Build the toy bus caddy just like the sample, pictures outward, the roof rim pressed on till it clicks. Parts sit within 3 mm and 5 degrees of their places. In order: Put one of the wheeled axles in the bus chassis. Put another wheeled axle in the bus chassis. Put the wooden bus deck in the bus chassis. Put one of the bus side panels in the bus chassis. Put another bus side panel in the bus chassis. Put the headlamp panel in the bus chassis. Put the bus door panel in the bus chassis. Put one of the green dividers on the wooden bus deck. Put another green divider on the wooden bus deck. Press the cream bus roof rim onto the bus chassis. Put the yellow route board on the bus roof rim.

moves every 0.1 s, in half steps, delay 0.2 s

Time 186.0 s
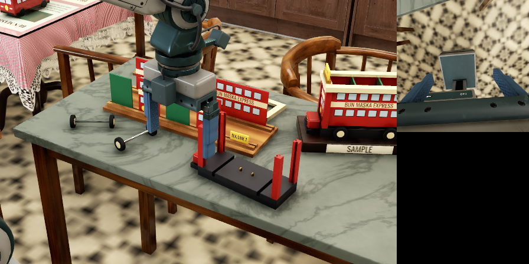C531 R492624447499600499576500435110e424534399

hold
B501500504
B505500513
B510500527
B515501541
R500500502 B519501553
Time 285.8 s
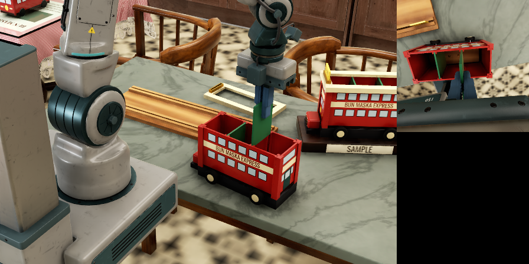C531 R533647511500600500579500439003e462535496

R500554500
R500562500
R500566500
R500558500
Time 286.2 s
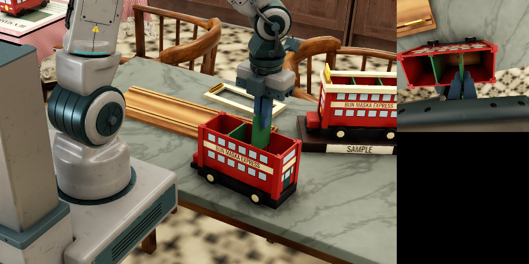C531 R533656511499600500579500439003e469538503

R500544500
R500530500
R500520500
R500512500
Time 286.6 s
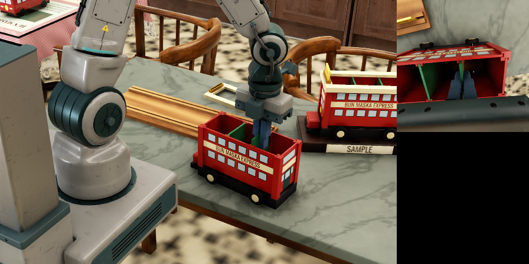C531 R533667511500600500579500439003e476541508

hold
hold
R500500500500500500527
hold
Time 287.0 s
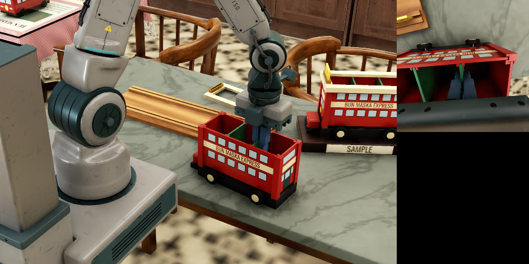C531 R533670511500600500579500439003e477541509

hold
hold
hold
hold
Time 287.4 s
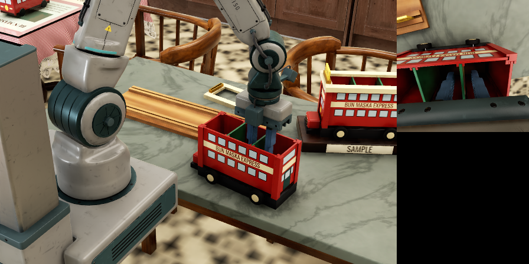C531 R533670511500600500579500439030e477542509

R500490500
R500470500
R500448502
R500430506
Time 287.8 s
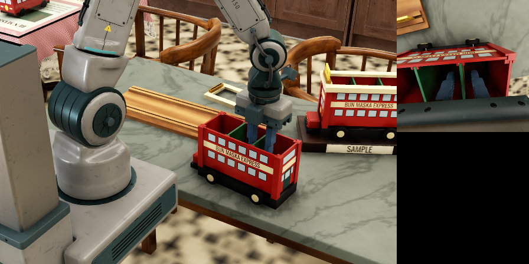C531 R533667511500600500579500439030e475540507

R498434528500508500540
R498452560498518502540
R497472588496526504540
R496488600496532504539
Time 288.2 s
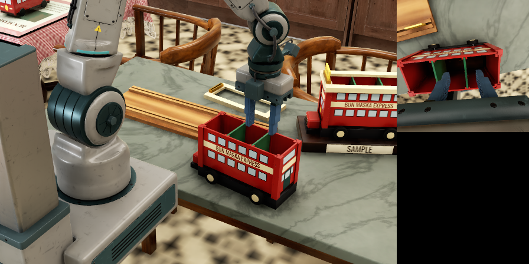C531 R532654517500600500575500434071e466537503

R494496598498536504500
R496500594500538502500
R497500590500538502500
R495500586498536504500
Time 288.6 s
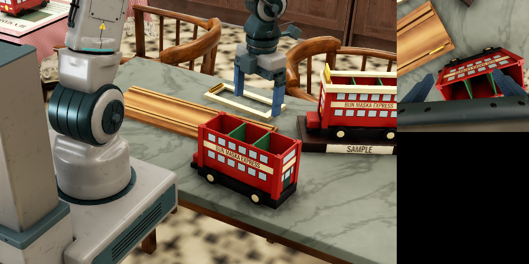C531 R531652537497600498556500417110e467540512

R495500582498536504500
R497502580500536504500
R497500578500536504500
R495500578500536504500
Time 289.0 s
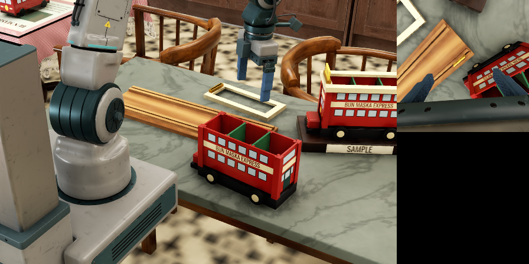C531 R530652555494600497532500405110e468544523

R495500578500536504500
R495502578502536504500
R497502578502536504500
R497504578502536504500
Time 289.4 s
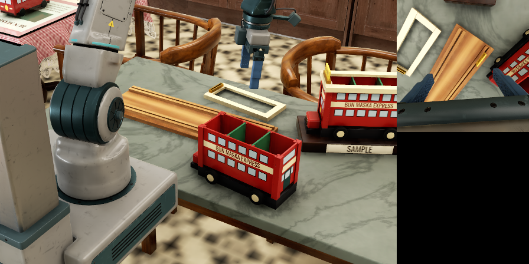C531 R529653571490600499505500400110e468550533

R497508578502536504500
R497514580502536504500
R495520582502536502500
R495528582502536502500
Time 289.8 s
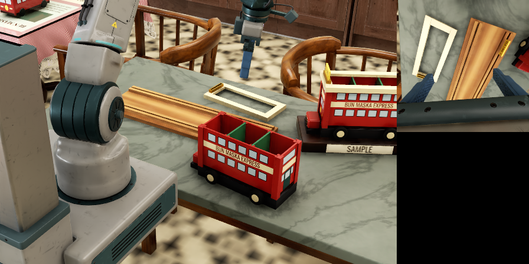C531 R528654588487599503478500402110e469557543

R497538580502536504500
R499554578502536504500
R500570568504534502500
R497584552504532502500
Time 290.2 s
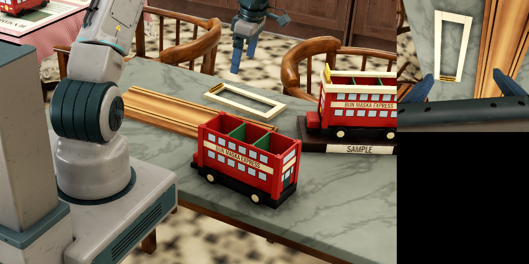C531 R527662605486599507453499412110e471568554

R500580530504524502500
R501562514502514500500
R502534504
R500512500
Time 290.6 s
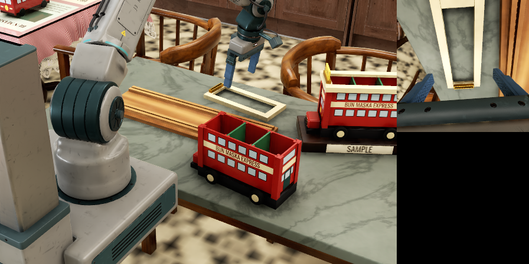C531 R527678613486598511438500422110e473577560

R500502498500500500500
hold
hold
R500508500
R500524498
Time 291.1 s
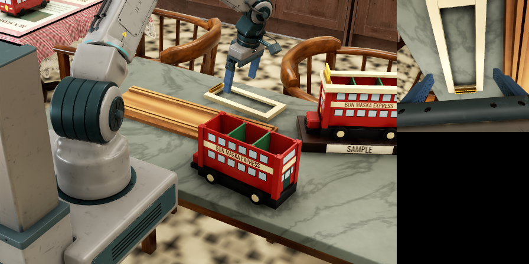C531 R527680613486598511438500422110e474578561

R500540498
R500550500
R500546500
R500534500
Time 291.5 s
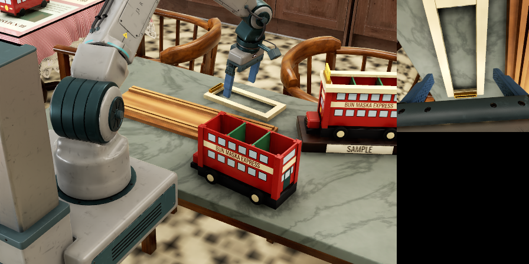C531 R527686613486598511438500422110e475582563

R500518498
R500508498
R500502500500500500460
R500500500500500500460
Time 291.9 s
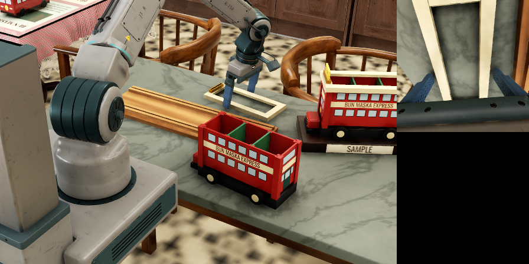C531 R527692613486598511438500422110e476584564

R500500500500500500460
R500500500500500500490
R500500500500500500490
R500500500500500500490
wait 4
R500490500
R500470500
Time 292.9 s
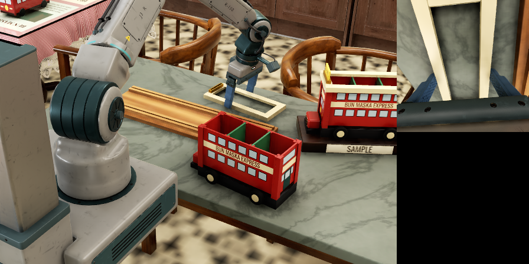C531 R527692613486598511438500422095e476584564

R500442496
R499416488
R499400476
R498398464
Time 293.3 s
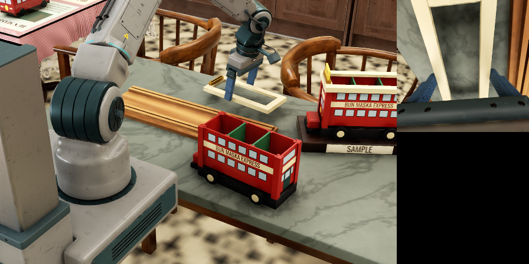C531 R527681612487598511438500422095e474578560

R497408450
R496418434
R497432418
R495444408
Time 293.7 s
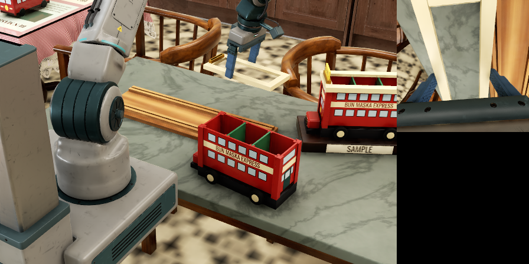C531 R526662602487598511438500422095e470563550

R494460401
R494472397
R494482393500498500500
R494488391
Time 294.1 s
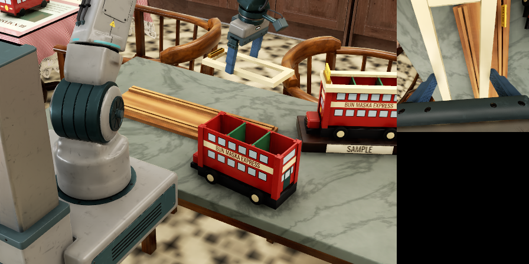C531 R525652581487598511438501422095e466551536

R494494391
R494498393
R496500394
R494500391
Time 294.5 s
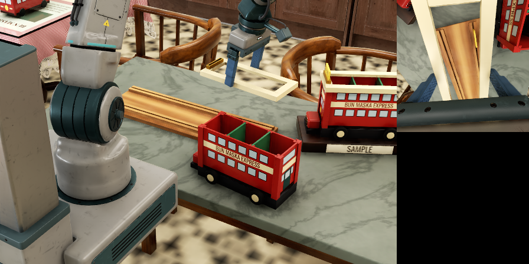C531 R524651555487598512438501421095e465543522

R494500391
R494500393
R494506395
R494514399
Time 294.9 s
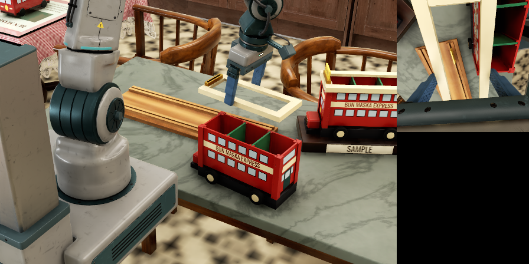C531 R523651535487598512438501421095e464538509

R495522420
R497528452
R499524480
R500512494498498500500
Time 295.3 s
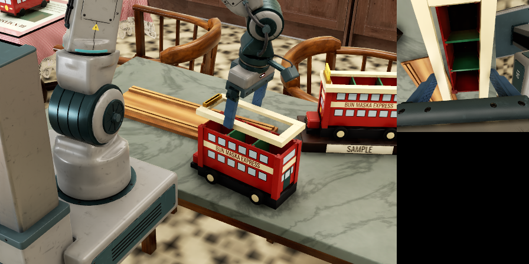C531 R522655518486598512438501421095e465537504

hold
R500500500500500500500
hold
R502504500
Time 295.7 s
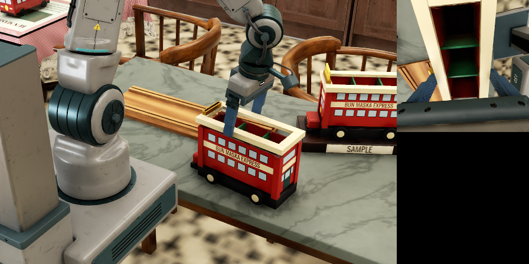C531 R522657518486598511439500421095e466538505

R500508502
R500510502
hold
hold
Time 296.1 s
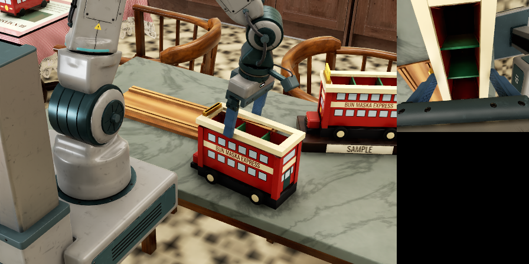C531 R522658518486598511439500421095e467538507

hold
R500500500
R498504500
R498506500
R498508500
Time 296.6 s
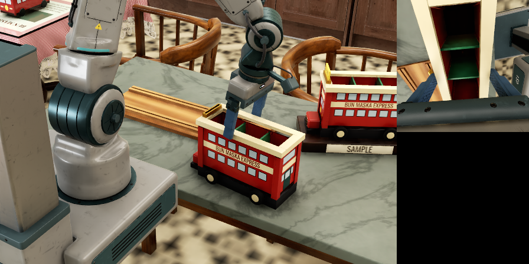C531 R522659518486598511439500421095e467538507

R500510500
R500512500
R500510500
hold
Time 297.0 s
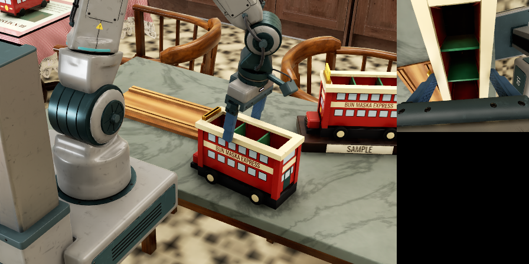C531 R522661518486598511439500421095e468539508

hold
R498504500
R500500500
R500496500
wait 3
R500496500500500500515
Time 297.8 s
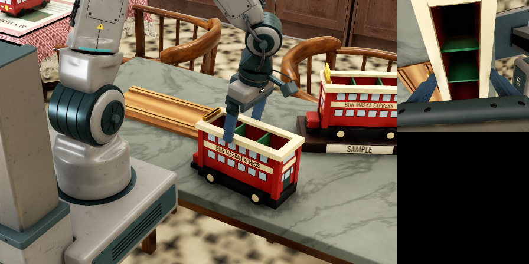C531 R522661518486598511439500421095e468539508

hold
hold
R498500500
hold
hold
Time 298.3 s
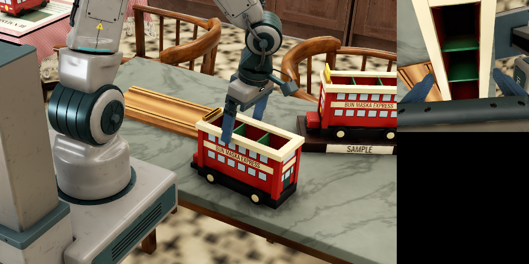C531 R522660518486598511439500421110e468539508

hold
R502490500
R502472498
R502456508500500498460
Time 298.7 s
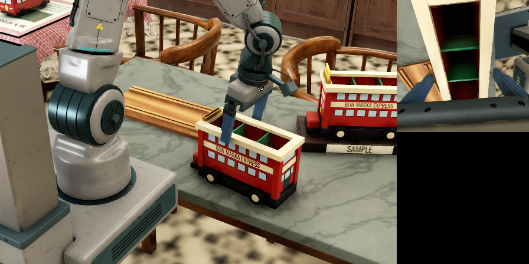C531 R522659518486598511439500421110e468539508

R500452530498498496460
R503458558496494496460
R505474586492492492460
R506494603491490489500
